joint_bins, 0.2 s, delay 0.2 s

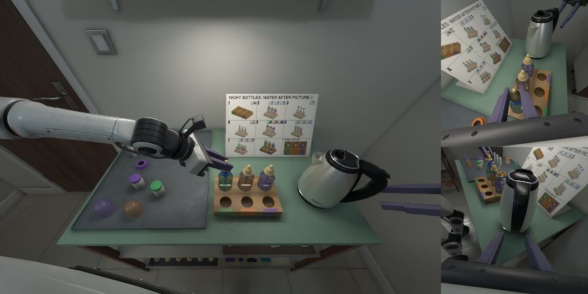R joints 80 81 -98 72 -36 69 -94, 470 -437 129, 28 67 -68, 92 -38 0, 55. L joints 101 53 -113 127 -118 34 35, 463 64 175, 42 -56 -71, -80 -60 0, 25. Torso joints 383. Base. Head 12 44. Camera 150 17 556, 70 15 -69, 21 -98 0

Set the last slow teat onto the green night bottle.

128 128 128 128 128 128 128 110 121 128 128 127 119 127 131 45 128 128 128 128 128 128
